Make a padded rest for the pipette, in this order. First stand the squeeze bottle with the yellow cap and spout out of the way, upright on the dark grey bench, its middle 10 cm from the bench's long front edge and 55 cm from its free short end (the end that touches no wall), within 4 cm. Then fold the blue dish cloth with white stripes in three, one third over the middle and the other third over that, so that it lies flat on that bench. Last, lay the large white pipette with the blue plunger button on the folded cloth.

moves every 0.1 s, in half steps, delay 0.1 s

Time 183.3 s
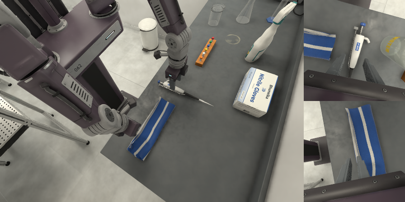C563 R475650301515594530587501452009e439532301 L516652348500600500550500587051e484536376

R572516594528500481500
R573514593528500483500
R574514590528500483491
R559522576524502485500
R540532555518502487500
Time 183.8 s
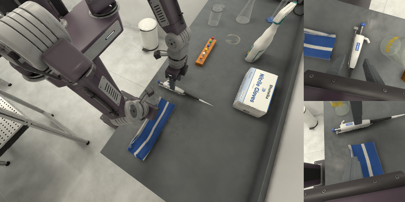C563 R493655323526583550588501452000e447543305 L516652348500600500550500587051e484536376

R517538528
R494540502
R477528480
R465510464
R461500449
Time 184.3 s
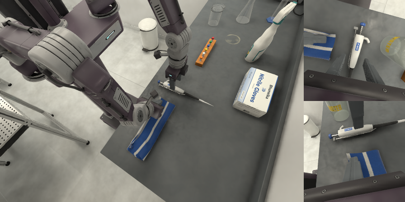C563 R495664328531577556587500452000e449554302 L516652348500600500550500587051e484536376

R460500442
R460500436
R460498436
R460500434
R460500434
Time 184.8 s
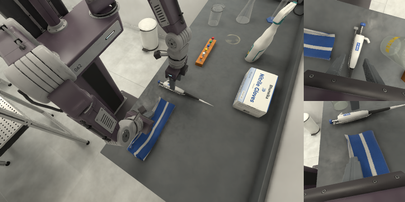C563 R485664311531577556587500451000e441555290 L516652348500600500550500587051e484536376

R460500434
R460498436
R460498436
R459498435
R457500436
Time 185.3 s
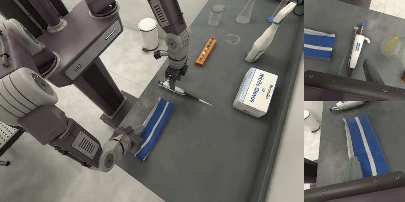C563 R474664293531577556587500451000e431558281 L516652348500600500550500587051e484536376

R459500438
R457500442
R457496445
R456490450
R457478458
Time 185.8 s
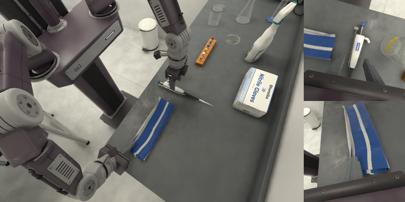C563 R463664276531577556587500451000e421563274 L516652348500600500550500587051e484536376

R461448473
R465418488
R472416498
R477432501
R487462503
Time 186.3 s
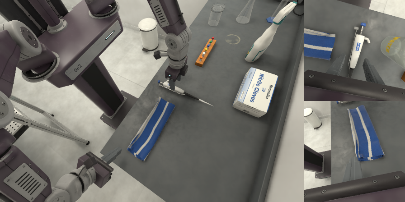C563 R454650270532577555587499451000e416551273 L516652348500600500550500587051e485536376

R497486503
hold
R500498503
L500502503
L505524503500502500500
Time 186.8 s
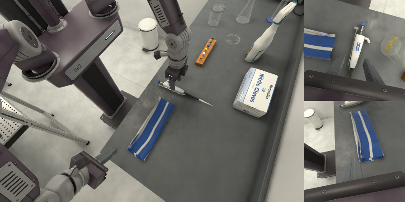C563 R453645270531577556587500451000e414548274 L516652348500600500550500587051e485536376

L511548504500502500495
L510554502
L504548502
L500538503
L498528504
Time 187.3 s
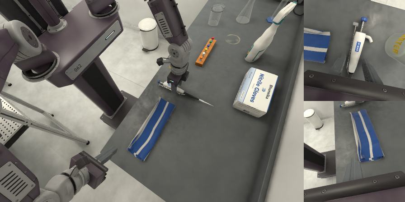C563 R453645270531577556587500451000e414548274 L518664348500600501551500586046e488547374

L498514501
L498504501
hold
L500498503500502500460
L500498503500502500460
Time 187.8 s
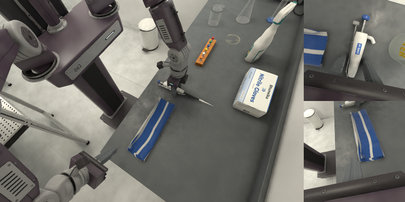C563 R453645270531577556587500451000e414548274 L518667348500600501551500586046e488549374

L500498503500500500460
L498498504500500500471
L500496503
L500482503
L500468503
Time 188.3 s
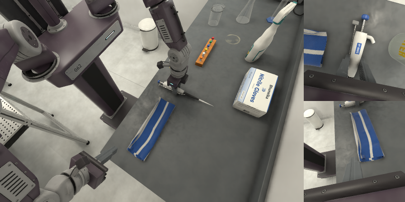C563 R453645270531577556587500451000e414548274 L518667348500600501552499586025e488549374

L497458503
L497458503
L500472503
L500490503
hold
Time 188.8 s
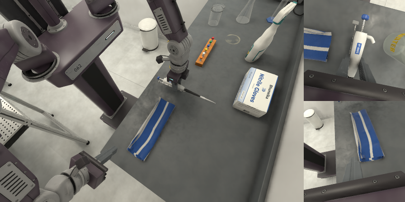C563 R453645270531577556587500451000e414548274 L518658348500600501552499586025e487542375

hold
L495498494499508498500
L487496485497520500500
L482496476500530500500
L478496472500534500500
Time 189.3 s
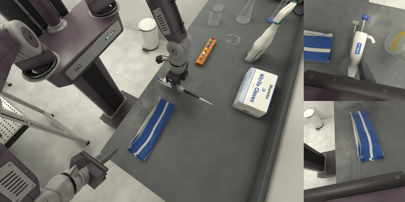C563 R453645270531577556587500451000e414548274 L517659346500600500557500582025e486542374

L478496469500538500500
L479496467498538501500
L478498469498538501500
L476496470498538501500
L478496469500538500500
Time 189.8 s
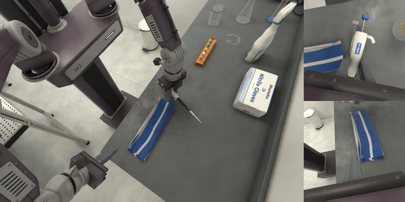C563 R453645270531577556587500451000e414548274 L511658336500600500584500555025e481543368

L477496467500538500500
L477496467500538500500
L478496469498538501500
L476496470498538501500
L478496469497538500500
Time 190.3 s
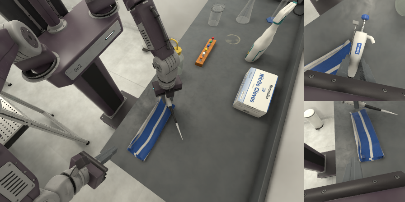C563 R453645270531577556587500451000e414548274 L505658328500600501597500525025e478545365

L478496469499538498500
L478496469500538500500
L477496467500538500500
L478496469500538500500
L476496470498538501500
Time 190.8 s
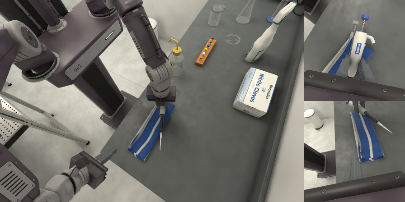C563 R453645270531577556587500451000e414548274 L499657318500600500599500485025e472549360

L478496469497538500500
L481498472499538498500
L483506478500536500500
L485526483500524500500
L491542489498510501500
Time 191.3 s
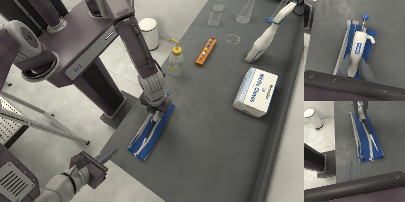C563 R453645270531577556587500451000e414548274 L494658310500600500588500453025e469555356

L495540497
L498530501
L498514501499500498500
hold
L498498504
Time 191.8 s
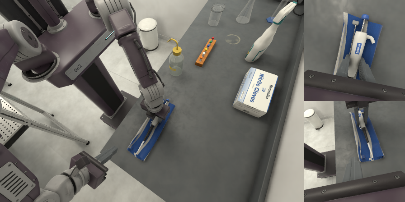C563 R453645270531577556587500451000e414548274 L493667308500600500587500451025e469561355

hold
L500498503500500500506
L500496503
L500496503500500500519
L500494503
